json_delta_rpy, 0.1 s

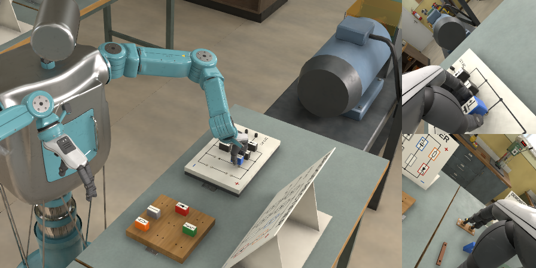R 402 -181 304, 0 0 -100, 100 0 0, 96, tips 15 -12 123, 21 106 124, 4 106 125. L 469 426 66, 0 0 -100, 17 -98 0, 16, tips 16 -32 124, 21 -63 125, 4 -64 125. Base. Camera 1324 -829 1297, -50 62 -60, 75 66 5

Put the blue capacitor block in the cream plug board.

{"left": {"position": {"x": 0.0, "y": 0.1, "z": -2.1}, "grip": 0.01}}
